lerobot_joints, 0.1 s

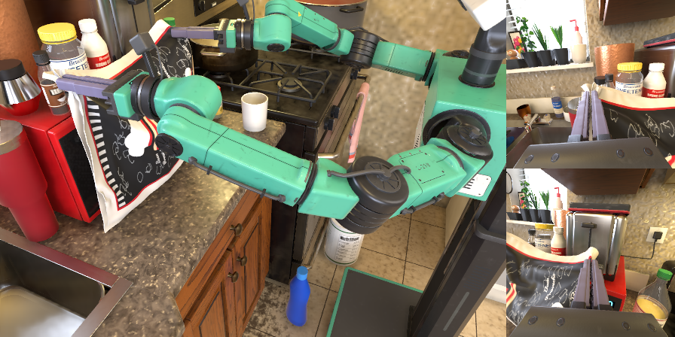R joints 93 2 -58 58 -159 42 45, 700 119 339, 94 34 0, 34 -94 0, 2. L joints 105 64 -85 55 -83 19 -12, 700 446 356, 100 9 0, 9 -100 0, 4. Torso joints 709. Camera 202 842 622, 31 -72 -62, -92 -39 0
{"right_j1.pos": 93.4, "right_j2.pos": 2.1, "right_j3.pos": -58.1, "right_j4.pos": 57.5, "right_j5.pos": -159.2, "right_j6.pos": 42.0, "right_j7.pos": 45.2, "right_grip.pos": 3, "left_j1.pos": 104.8, "left_j2.pos": 63.6, "left_j3.pos": -85.1, "left_j4.pos": 55.1, "left_j5.pos": -82.5, "left_j6.pos": 18.7, "left_j7.pos": -11.8, "left_grip.pos": 5, "t1.pos": 709.0}

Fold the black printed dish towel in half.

{"right_j1.pos": 93.5, "right_j2.pos": 2.1, "right_j3.pos": -58.1, "right_j4.pos": 57.6, "right_j5.pos": -159.3, "right_j6.pos": 42.1, "right_j7.pos": 45.3, "right_grip.pos": 0, "left_j1.pos": 104.8, "left_j2.pos": 63.6, "left_j3.pos": -85.1, "left_j4.pos": 55.1, "left_j5.pos": -82.5, "left_j6.pos": 18.7, "left_j7.pos": -11.8, "left_grip.pos": 7, "t1.pos": 709.0}
